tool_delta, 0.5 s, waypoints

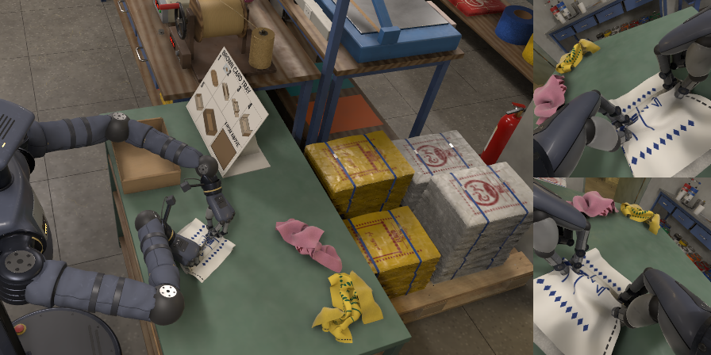R -81 1406 992, 8 97 21, 94 0 -33, 0, tips 17 35 125, 18 52 126, 2 47 125, -10 43 56, -22 41 51. L -18 1405 1095, -16 97 -17, -73 0 69, 0, tips 15 -36 125, 26 -50 126, 6 -53 125, -10 -43 56, -22 -42 51. Base. Camera 2270, 8 72 69, 99 -11 0

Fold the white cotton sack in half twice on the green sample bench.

R500500500500500500561t498472498i505532500m504538501r500498509l501498507 L500500500500500500561t500528500i497466500m500467499r500501506l501502507 B500500500
